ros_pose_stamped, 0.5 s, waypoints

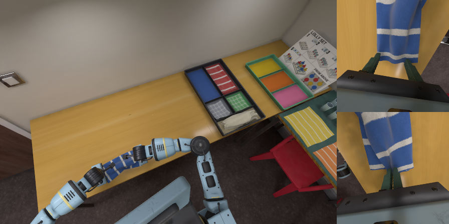R 539 -41 839, 17 -1 -98, 98 -1 17, 5. L 532 199 845, 24 0 -97, -97 0 -24, 67. Base. Camera 251 -48 1943, 41 -22 -89, -41 -91 4
right_pose: {position: {x: 0.5390, y: -0.0414, z: 0.8386}, orientation: {x: 0.707, y: 0.702, z: 0.060, w: 0.064}}
right_gripper: {position: 0.0046}
left_pose: {position: {x: 0.5321, y: 0.1994, z: 0.8453}, orientation: {x: -0.701, y: 0.703, z: -0.084, w: 0.087}}
left_gripper: {position: 0.0672}
base: {forward: 0.0000, left: 0.0000, turn_left: 0.000}

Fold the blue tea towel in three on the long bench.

right_pose: {position: {x: 0.5373, y: -0.0400, z: 0.8369}, orientation: {x: 0.701, y: 0.702, z: 0.087, w: 0.086}}
right_gripper: {position: 0.0185}
left_pose: {position: {x: 0.5316, y: 0.2000, z: 0.8425}, orientation: {x: -0.700, y: 0.704, z: -0.083, w: 0.088}}
left_gripper: {position: 0.0676}
